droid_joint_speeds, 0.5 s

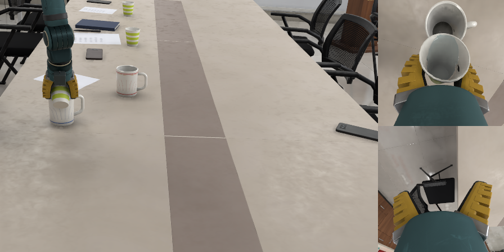R joints -41 47 -10 74 -10 71 37, 551 112 353, 0 0 -100, 0 100 0, 87. L joints 44 16 -23 136 -40 26 -19, 144 473 126, -28 -4 -96, -14 99 0, 52. Torso joints 106. Camera 1628 706 689, -91 10 -40, 8 99 7

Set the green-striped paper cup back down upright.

[0.00, 0.00, 0.00, 0.00, 0.00, 0.00, 0.00, 0.00, 0.08, -0.06, 0.03, 0.05, 0.05, -0.13, -0.10, 0.45, 0.000]
